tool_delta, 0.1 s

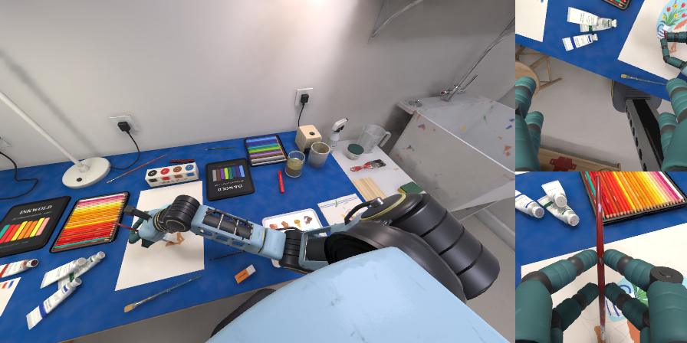R -353 515 208, -79 61 5, 6 0 100, 3, tips 19 -10 131, 19 9 131, -19 10 131, -19 -9 131. L -502 210 78, 0 100 0, 83 0 56, 112, tips 19 66 131, 19 -66 131, -19 -66 131, -19 66 131. Base. Head -34 49. Camera 614, 0 75 66, 100 0 0

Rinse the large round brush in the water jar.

R504501490500500500497t500502499i500495498m500495498r500504498 L500500500500500500500 B500500500
